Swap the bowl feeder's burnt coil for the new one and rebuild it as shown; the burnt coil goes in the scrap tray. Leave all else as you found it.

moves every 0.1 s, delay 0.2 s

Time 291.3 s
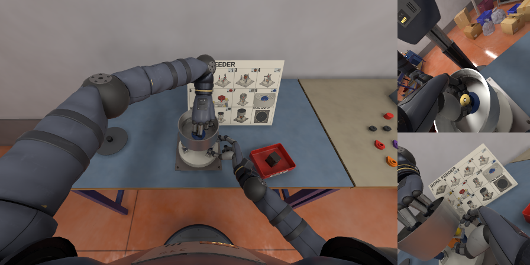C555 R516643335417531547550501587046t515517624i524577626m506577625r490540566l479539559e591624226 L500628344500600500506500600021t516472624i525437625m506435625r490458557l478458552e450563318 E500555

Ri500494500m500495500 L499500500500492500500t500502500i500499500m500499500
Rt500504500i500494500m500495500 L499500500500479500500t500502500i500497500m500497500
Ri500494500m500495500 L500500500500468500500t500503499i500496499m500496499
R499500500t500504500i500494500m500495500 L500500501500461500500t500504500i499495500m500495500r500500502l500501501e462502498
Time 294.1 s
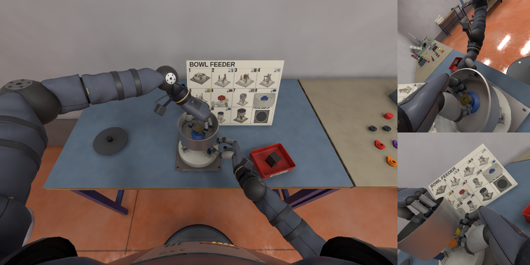C555 R516643335418531547550501587013t515531624i525559626m507560625r490541556l478542551e590624226 L500629344500600500415500553022t516472624i524435626m506436625r490460563l479461556e418563314 E500555

L499500499500546500500t500488497r500500497l500500498e546500509
L499500499500546500500t500487496i499508497l500500498
L499500500500545501500t500486496m500507498r500499497l500500498
L499500500500540501500m500506498l500499498
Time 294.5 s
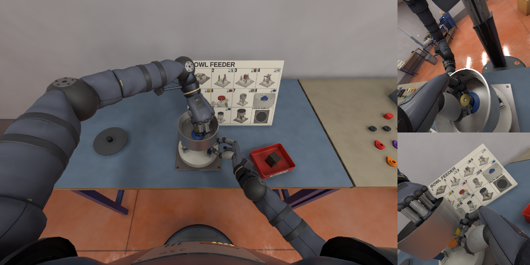C555 R516643335418531547550501587013t515531624i525559626m507560625r490543556l478542551e590624226 L500629344501600500468501595021t517472624i524435625m505437625r490460560l479460554e437565317 E500555

L499500499500532501500t497486496i499508498r500499497l500499498e530494500
L499500499500518500500t495486496m501505498r500499498
L500500500501506500500
L500500500
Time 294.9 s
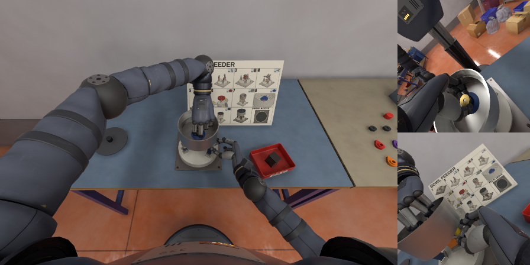C555 R516643335418531547550501587013t515531624i525559626m507560625r490543556l478542551e590624226 L500629344500600499506501600020t519472624i524437625m506436625r490458557l478459552e450563318 E500555

L500500500500500500500t494486496i499505499m500507497r500499499l500499499
hold
hold
Lt495490497i499504499m500505498
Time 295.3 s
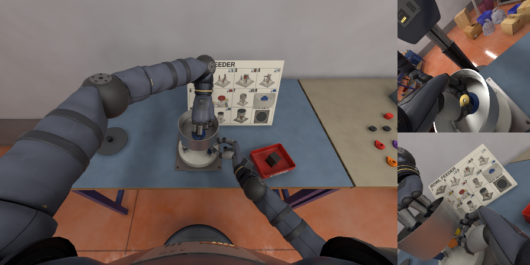C555 R516643335418531547550501587013t515531624i525559626m507560625r490543556l478542551e590624226 L500629344500600499506501600020t518471624i524437625m506436625r490457556l478458551e450563318 E500555

L501500500500498500500t498497499i500501499m500502499
L501500500500492500500t500501500i500499500m500499500
L501500500500484500500t500502500i500498500m500498500
L500500500501473500500t500503500i500497500m500497500
L500500500501465500500t500504500i500496500m500496500e464502499
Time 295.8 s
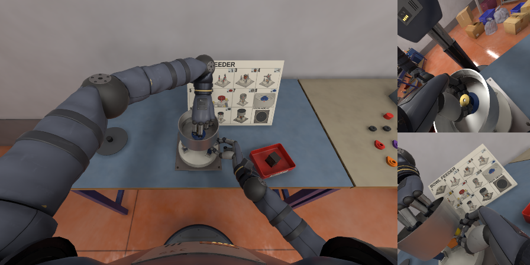C555 R516643335418531547550501587013t515531624i525559626m507560625r490543556l478542551e590624226 L500629344500600499493501600024t518473624i524435625m506434626r490457556l478458551e448564318 E500555

L499499500500467499500
L499499500500473499500t500501500i500498500
L499500499500484500500t499500500i500498500m500499500r500501502l501502502
L500500499t498500500i500498500r500502506l501503504
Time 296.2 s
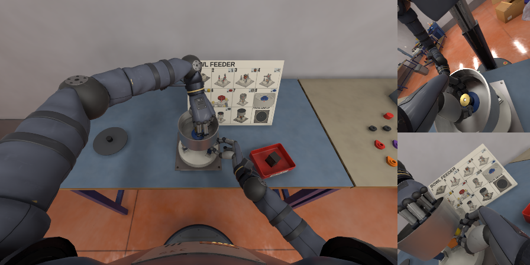C555 R516642335418531547550501587013t515531624i525559626m507560625r490543556l478542551e591624226 L500628344500600500453500588031t518477624i524432625m506430626r490457556l478458551e434565317 E500555

Lt497501500r500501505l500501505
Lr500501503l500501503
Lt498497500i500504500m500505499r500501506l500501505
Lt499489500i500512500m500512499r500501505l501501504
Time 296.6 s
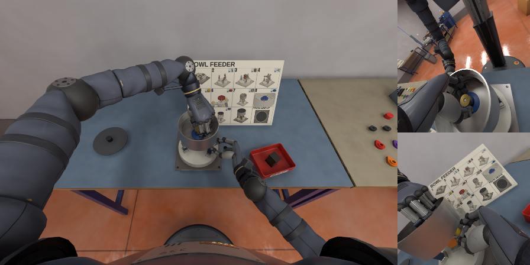C555 R516642335418531547550501587013t515531624i525559626m507560625r490543556l478542551e590624226 L500628344500600500445500583032t516477624i524430625m506430626r490459561l478460555e432565317 E500555

Lt500489500m500511500
Lt500499500i499499500m500499500
Lt502488496i498501498m500502497r500499498l500499499
Lt503478492i498507496m500507495r500500497l500500497
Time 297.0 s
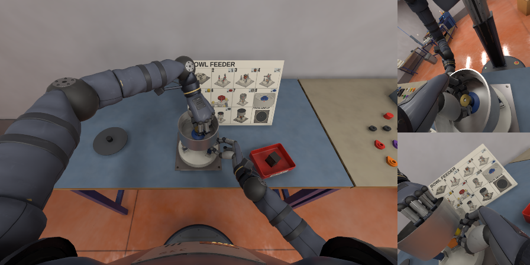C555 R516642335418531547550501587013t515531624i525559626m507560625r490543556l478542551e590624226 L500628344500600500445500583023t514474625i525436626m506436626r490460566l479461559e432565317 E500555

Rt504525490 Lt503473490i498512496m500511495
Lt503476491r500500497l501500497
L500499499500502499500t503475491i498514496m499514495r500500497
L500499499500511500500l501499498
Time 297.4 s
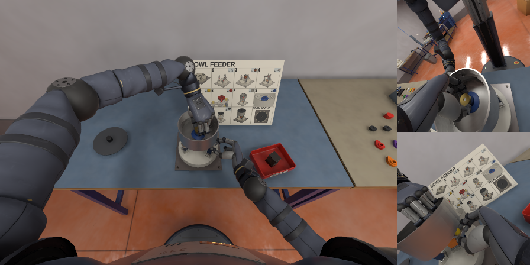C555 R516642335418531547550501587013t515531624i525559626m507560625r490543556l478542551e590624226 L500629344500600500445500583021t515471624i523435625m506435624r490460563l479461556e432565317 E500555

L500499499500520500500r500500497l500499498e521496503
L500500500500525500500
Rt503522492i496487495m499489494 L499500499500525500500t500474490m500510495r500500497l500500498
Rt503517495i497489496m499491496 L499500499500524501500
